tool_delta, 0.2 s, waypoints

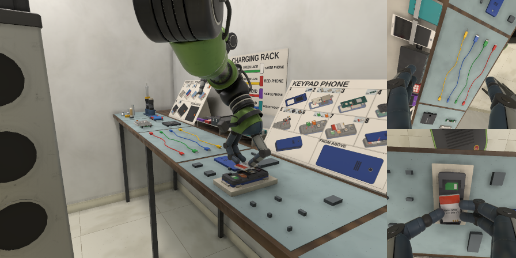R 133 228 588, 1 100 -2, -57 2 82, 23, tips 0 -20 128, 12 20 130, -12 20 130. L 83 62 1045, -7 100 -7, -73 -10 -67, 126, tips 0 75 145, 12 -74 147, -12 -74 147. Base. Camera 280, 0 21 98, 100 2 0

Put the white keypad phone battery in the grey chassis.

R519503508500501513485t500504498i500497499m500496499 L500500500500500500500 B500500500
